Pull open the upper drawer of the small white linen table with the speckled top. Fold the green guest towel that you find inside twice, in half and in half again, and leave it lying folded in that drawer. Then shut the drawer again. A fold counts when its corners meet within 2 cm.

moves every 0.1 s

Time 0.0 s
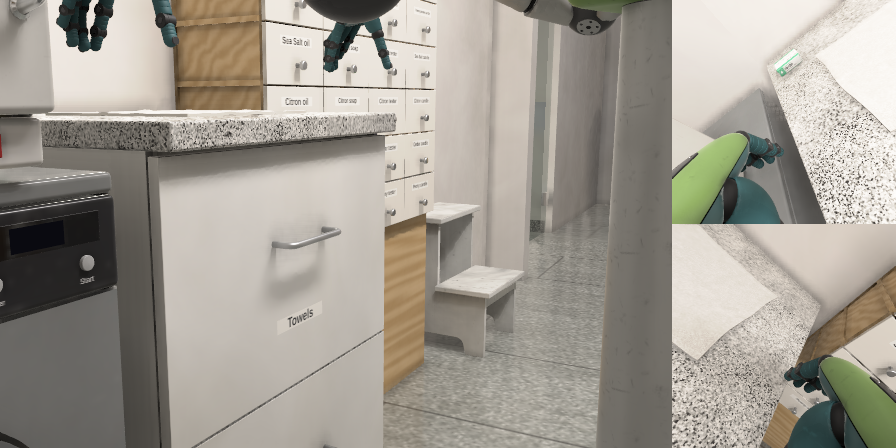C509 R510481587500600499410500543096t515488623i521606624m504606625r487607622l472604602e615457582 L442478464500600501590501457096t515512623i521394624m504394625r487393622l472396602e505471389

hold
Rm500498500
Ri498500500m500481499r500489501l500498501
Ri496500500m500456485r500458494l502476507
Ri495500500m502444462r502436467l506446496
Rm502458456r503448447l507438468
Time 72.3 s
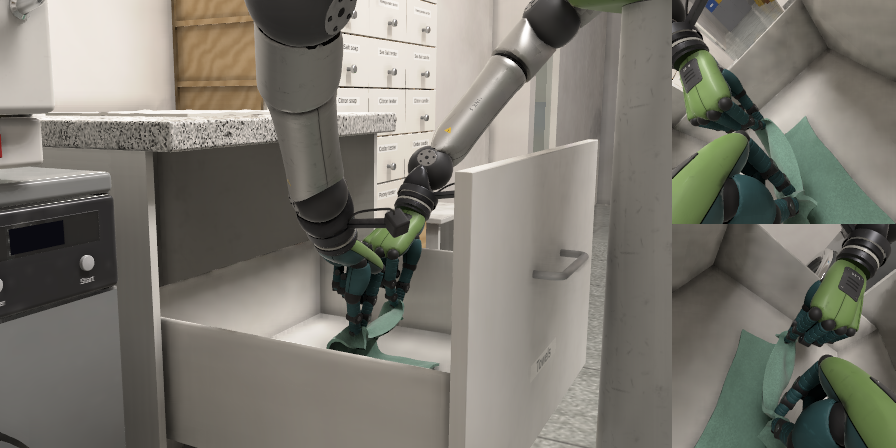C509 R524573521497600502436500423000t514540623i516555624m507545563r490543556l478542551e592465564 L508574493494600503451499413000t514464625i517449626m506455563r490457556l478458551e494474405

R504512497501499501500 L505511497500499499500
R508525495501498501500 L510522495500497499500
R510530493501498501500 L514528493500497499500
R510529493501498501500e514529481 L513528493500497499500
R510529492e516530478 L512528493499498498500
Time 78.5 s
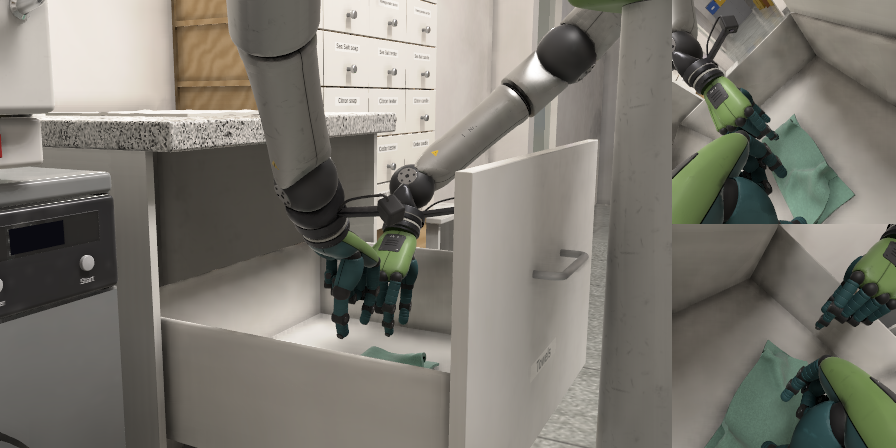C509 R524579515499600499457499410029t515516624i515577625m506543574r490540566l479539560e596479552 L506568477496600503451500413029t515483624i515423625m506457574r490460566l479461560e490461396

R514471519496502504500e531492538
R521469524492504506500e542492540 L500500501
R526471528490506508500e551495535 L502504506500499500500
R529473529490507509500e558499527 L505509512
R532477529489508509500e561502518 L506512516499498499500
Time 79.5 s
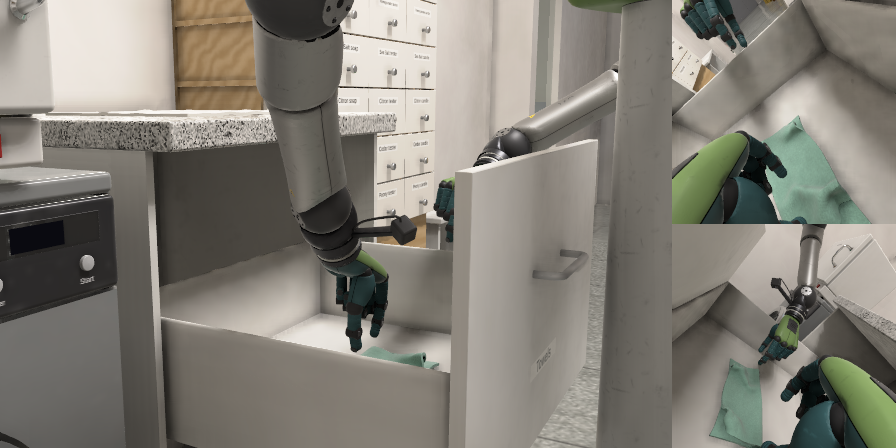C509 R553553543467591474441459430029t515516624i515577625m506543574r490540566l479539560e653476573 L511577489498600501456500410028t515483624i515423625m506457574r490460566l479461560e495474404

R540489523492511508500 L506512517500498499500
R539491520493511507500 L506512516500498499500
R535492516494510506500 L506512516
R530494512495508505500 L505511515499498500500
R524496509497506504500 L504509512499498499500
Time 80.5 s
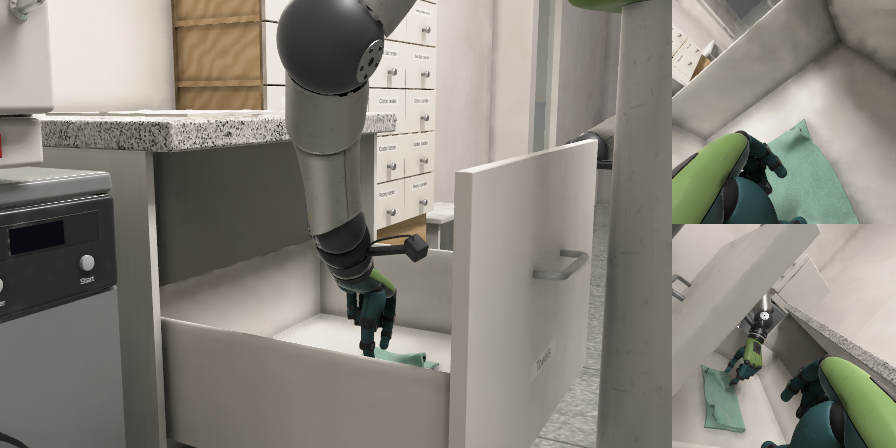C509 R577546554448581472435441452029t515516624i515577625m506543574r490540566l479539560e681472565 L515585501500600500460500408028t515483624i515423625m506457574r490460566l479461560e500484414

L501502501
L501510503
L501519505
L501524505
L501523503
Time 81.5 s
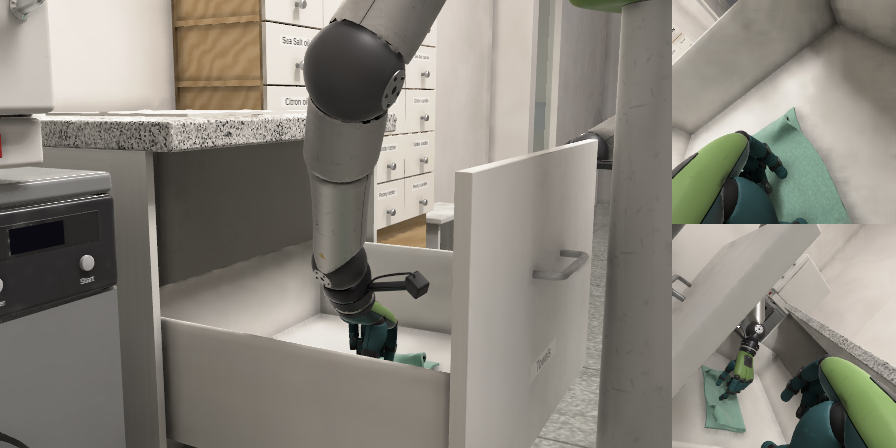C509 R577546554448581472435441452029t515516624i515577625m506543574r490540566l479539560e681472565 L515597503500600500460500408029t516485624i515424625m506457574r490460566l479461560e506490422

L500502498
Lt499498500
Lt499498500i500499501
L500503499500499500500t499498500
hold
Lt499496500i500502500
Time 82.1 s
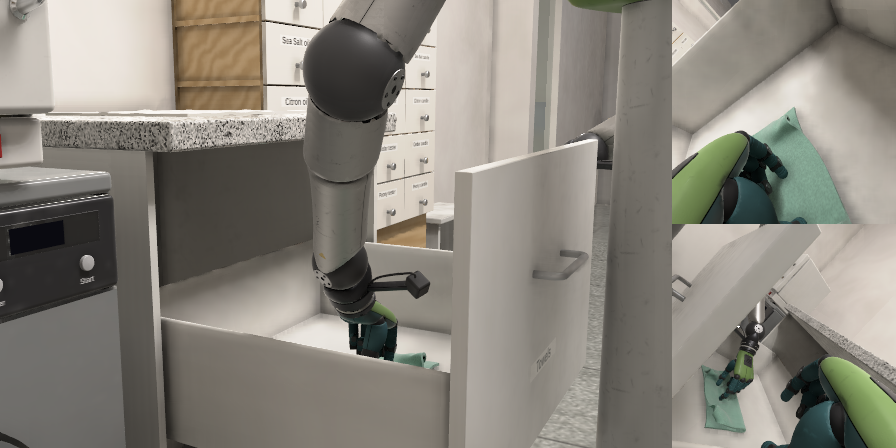C509 R577546554448581472435441452029t515516624i515577625m506543574r490540566l479539560e681472565 L515597503500600500460500408028t515484624i515424626m506457574r490460566l479461560e506490422

L500502499t500495500i500506500
Lt500495500
Lt500495500i500506500
Lt500495500i500507500
Li500507500
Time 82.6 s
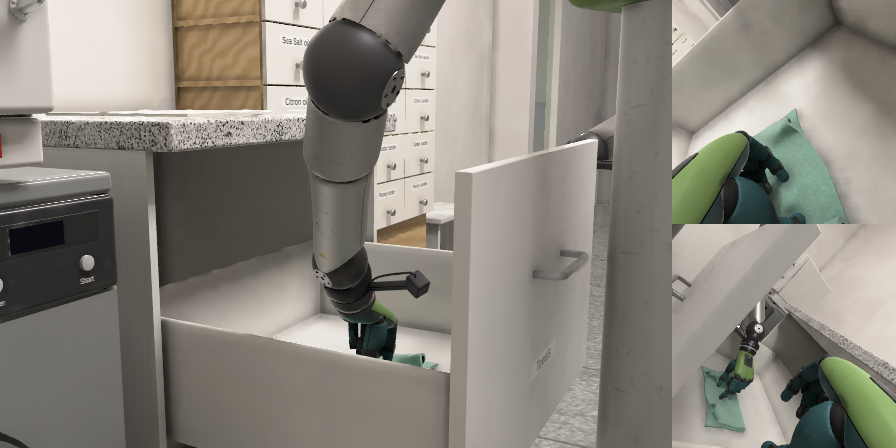C509 R577546554448581472435441452029t515516624i515577625m506543574r490540566l479539560e681472565 L515597503500600500461501408021t515479625i515429626m506457574r490460566l479461560e506490422

Lt500495500i500508500
L500503498t500495500i500509499
Lt500495500i501509499
Lt500494499i501509499
Lt500494500
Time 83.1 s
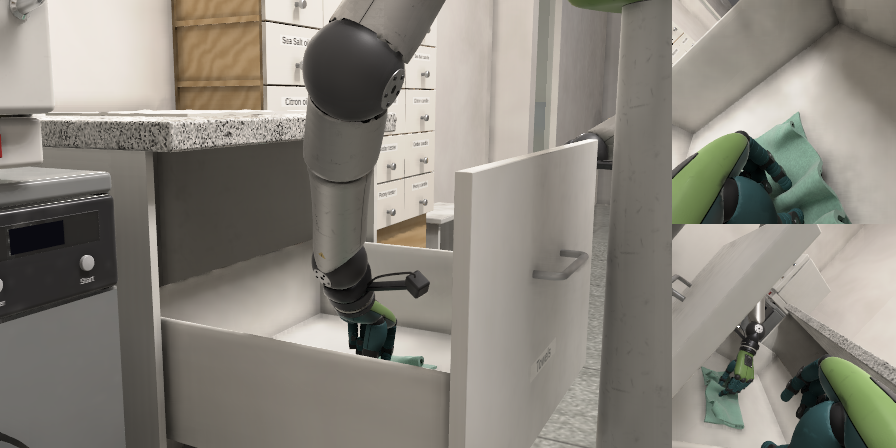C509 R577546554448581472435441452029t515516624i515577625m506543574r490540566l479539560e681472565 L515597503500600500461500408011t515474625i516440626m506457574r490460566l479461560e506490422

Lt500494500i501506500
Lt500495500i501506500
Lt500493500i501506500
L501502498t500493499i501507499
Lt500492499i501508498
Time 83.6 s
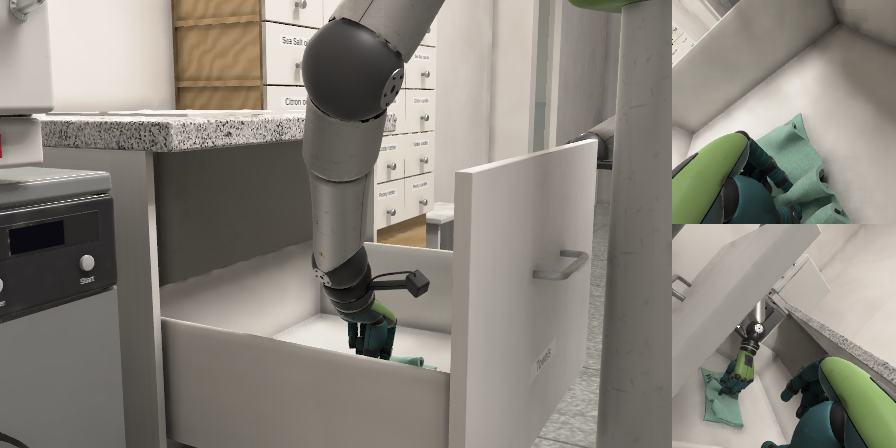C509 R577546554448581472435441452029t515516624i515577625m506543574r490540566l479539560e681472565 L515597503500600500461500408004t515469625i516445626m506457574r490460566l479461560e506490422

Lt500492499i501508498
Lt501489497i502511496l500500499
Lt503474490i505526488m500500497r500500497l500500498
Lt505461481i508538478l500500497
Lt506458478i509541474m500500497r500500497l501500497
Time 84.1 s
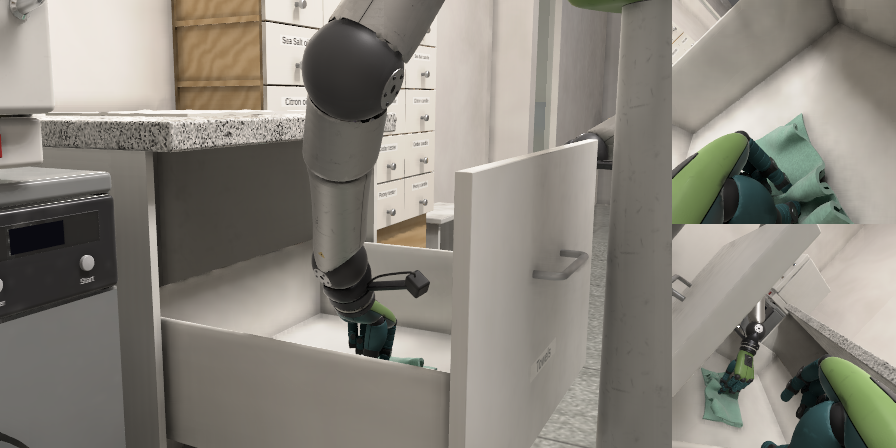C509 R577546554448581472435441452029t515516624i515577625m506543574r490540566l479539560e681472565 L515597503500600500461500408000t515467625i517448626m506457572r490460563l479461557e506490422

Lm500500497r500500497
Lm500500497r500500497l501499497
Lm500500497r500500497
Lm500500497r500500497l500500498
L500499500m500500497r500499497l500500498
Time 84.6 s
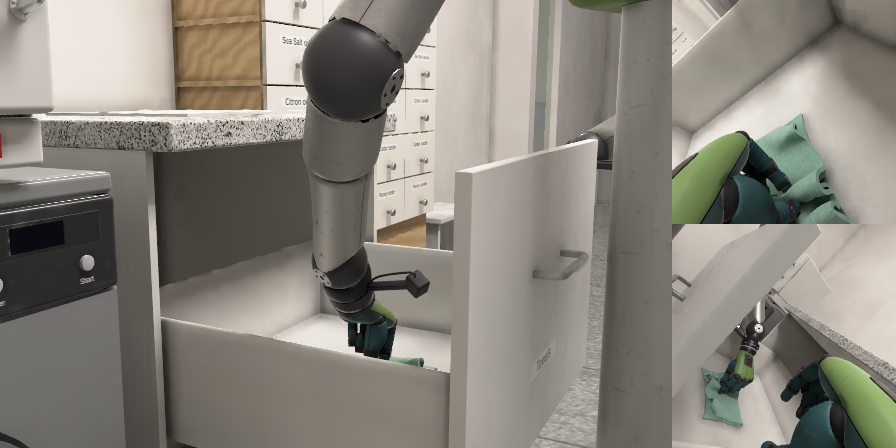C509 R577546554448581472435441452029t515516624i515577625m506543574r490540566l479539560e681472565 L515597503500600500461500408000t515466624i516448626m506457567r490460559l479461554e506490422

L500491499m500500497
L500483498m500500497r499499498l500499498
L500475498m500499498r499499498
L499470498m500499498l500499499
L498468496m500499499r500499499l500499499
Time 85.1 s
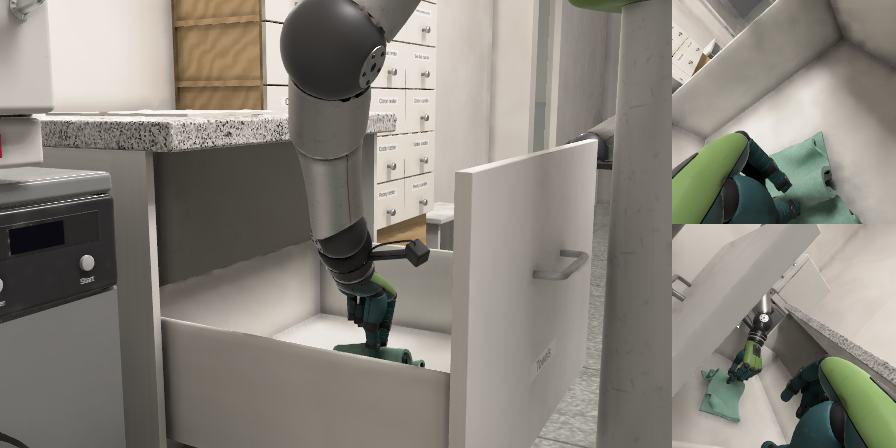C509 R577546554448581472435441452029t515516624i515577625m506543574r490540566l479539560e681472565 L515585502500600500460500408000t515466624i516448626m506456563r490458556l479459551e501485416

L498468495r500498499
L497469495500501500500
L497470494l500499500
L497473494
L498478495
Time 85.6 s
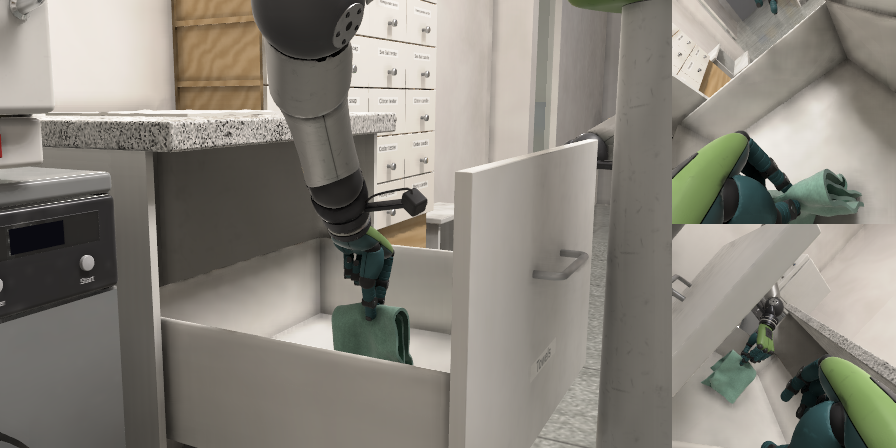C509 R577546554448581472435441452029t515516624i515577625m506543574r490540566l479539560e681472565 L513569499500600500460500409000t515466624i516448626m506455563r490457556l478458551e496477407

L498482497
L499487498
L499493498
hold
L500500500
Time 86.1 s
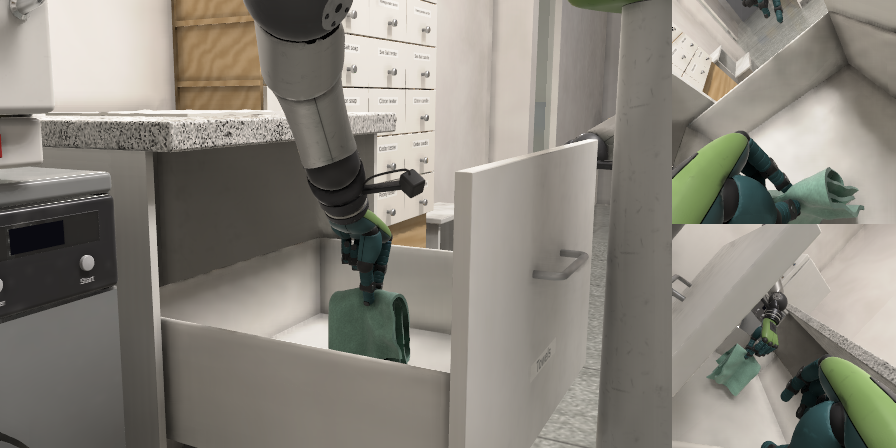C509 R577546554448581472435441452029t515516624i515577625m506543574r490540566l479539560e681472565 L513564498500600500460500409000t515466624i516448626m506455563r490457556l478458551e494473404

hold
hold
hold
hold
hold
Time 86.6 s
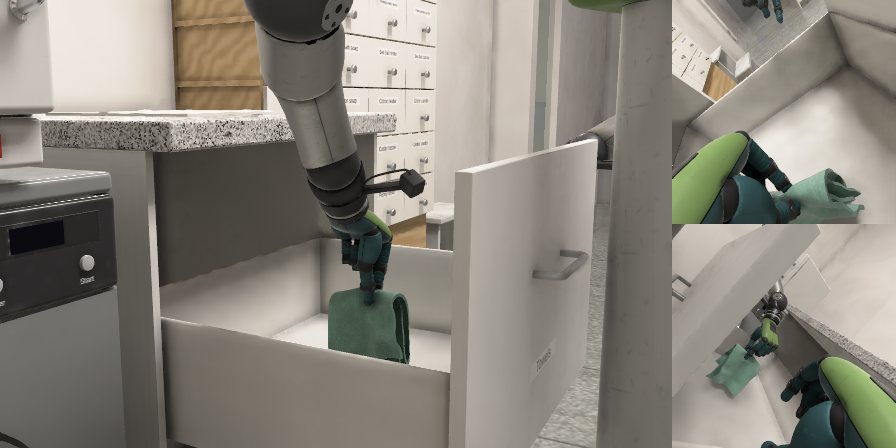C509 R577546554448581472435441452029t515516624i515577625m506543574r490540566l479539560e681472565 L513564498500600500460500409000t515466624i516448626m506455563r490457556l478458551e494473404

hold
hold
hold
hold
hold
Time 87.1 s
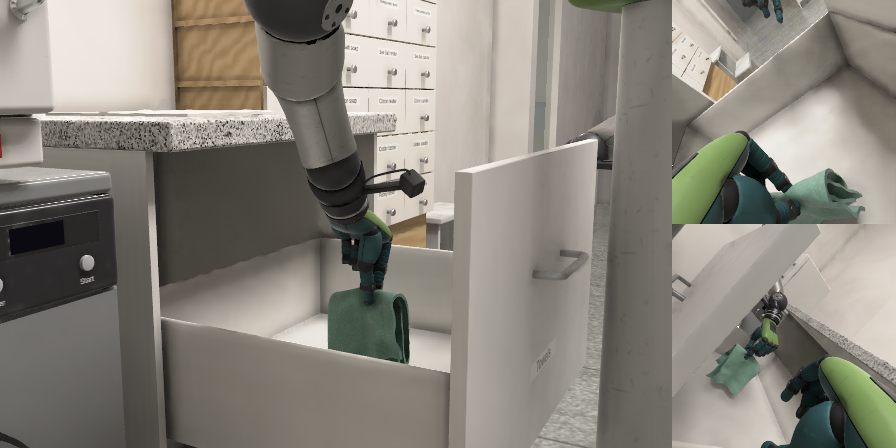C509 R577546554448581472435441452029t515516624i515577625m506543574r490540566l479539560e681472565 L513564498500600500460500409000t515466624i516448626m506455563r490457556l478458551e494473404

hold
hold
hold
hold
hold
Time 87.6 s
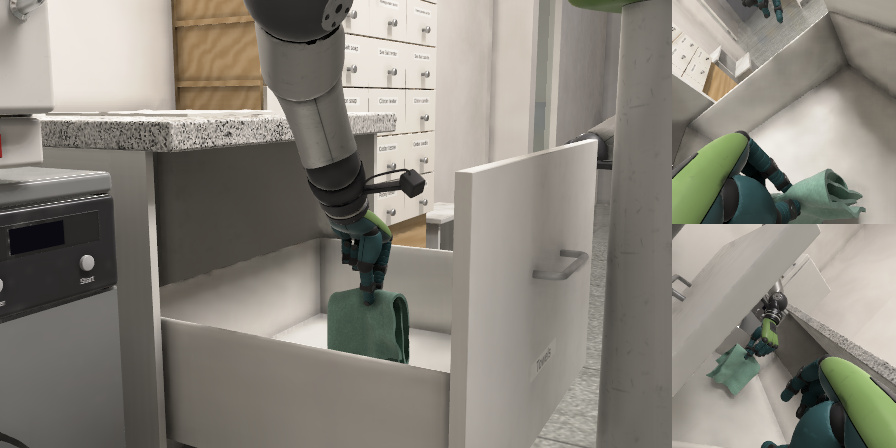C509 R577546554448581472435441452029t515516624i515577625m506543574r490540566l479539560e681472565 L513564498500600500460500409000t515466624i516448626m506455563r490457556l478458551e494473404

hold
hold
hold
hold
hold
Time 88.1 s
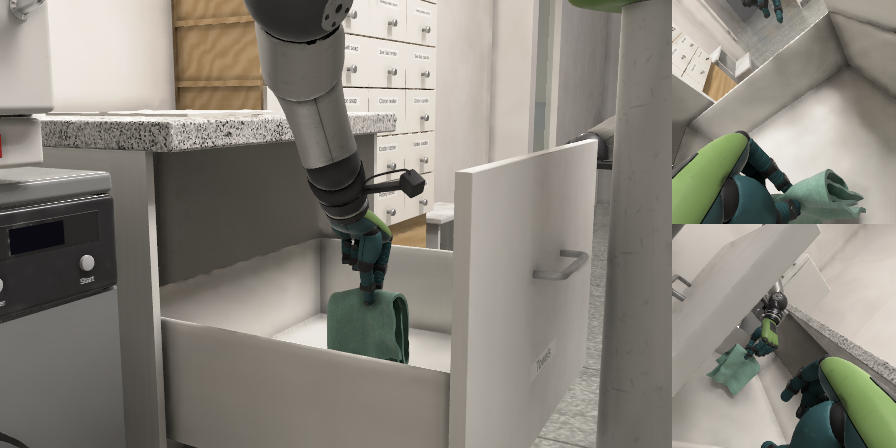C509 R577546554448581472435441452029t515516624i515577625m506543574r490540566l479539560e681472565 L513564498500600500460500409000t515466624i516448626m506455563r490457556l478458551e494473404

hold
hold
hold
hold
hold
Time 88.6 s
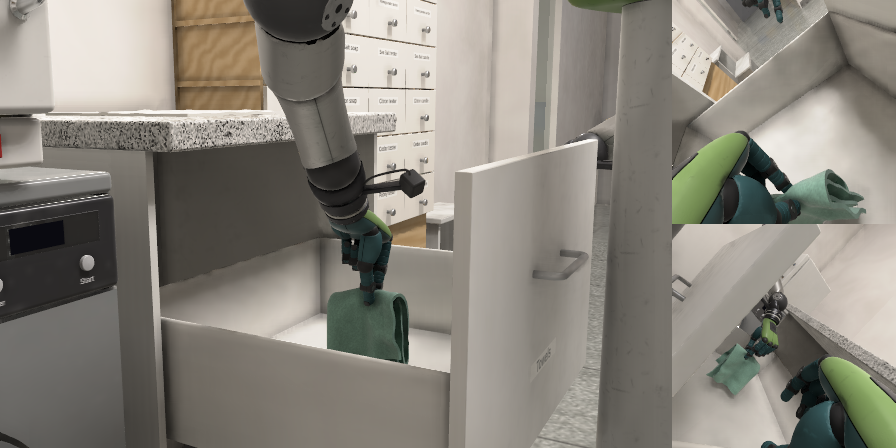C509 R577546554448581472435441452029t515516624i515577625m506543574r490540566l479539560e681472565 L513564498500600500460500409000t515466624i516448626m506455563r490457556l478458551e494473404

hold
hold
hold
hold
hold
L502503505500501500500
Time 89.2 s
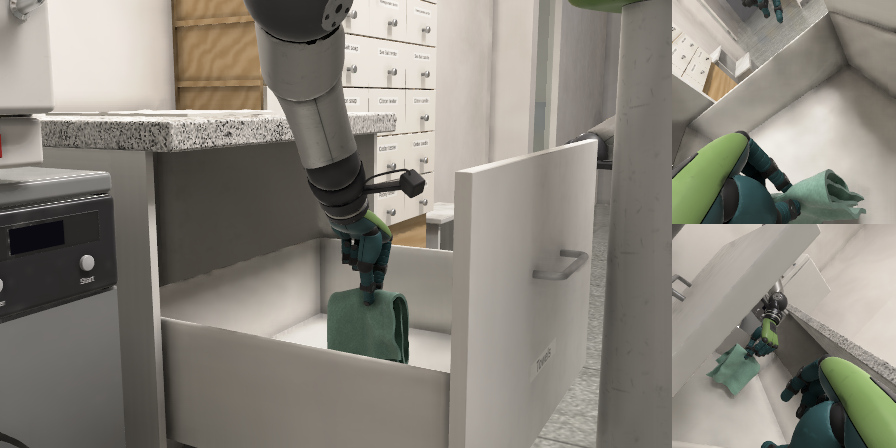C509 R577546554448581472435441452029t515516624i515577625m506543574r490540566l479539560e681472565 L513564498500600500460500409000t515466624i516448626m506455563r490457556l478458551e494473404

L505506510
L506507513500501500500
L506508512500502500500
L505509511500502500500
L505511510500502500500
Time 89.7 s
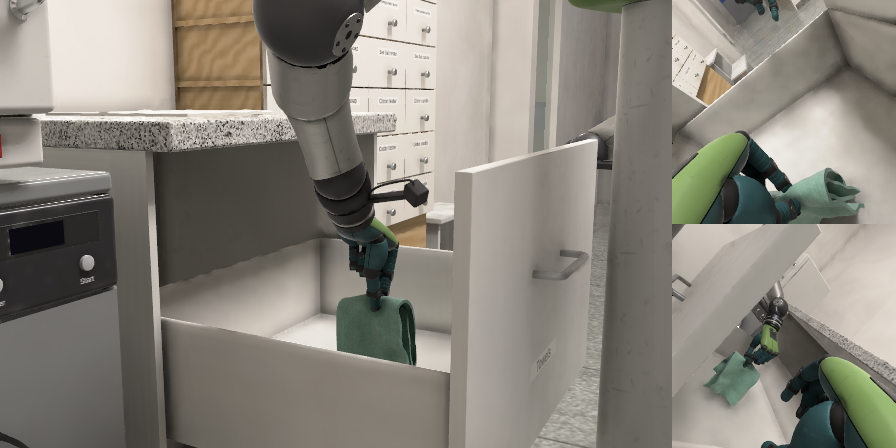C509 R577546554448581472435441452029t515516624i515577625m506543574r490540566l479539560e681472565 L516568503500600500457500410000t515466624i516448626m506455563r490457556l478458551e496479410

L504512508500502500500
L503513506500502500500
L503512506500502500500
L502511505
L502506503
